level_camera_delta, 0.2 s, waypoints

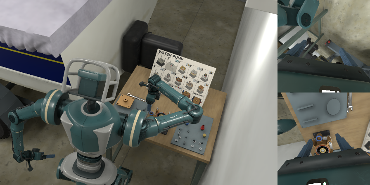R 157 1334 1168, 0 100 0, 37 0 93, 77. L -521 1727 1025, 61 64 46, -79 46 41, 110. Base. Camera 2283, 4 72 69, 100 -6 0

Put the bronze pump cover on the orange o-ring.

R420529568500501500493 L500500501 B500501500
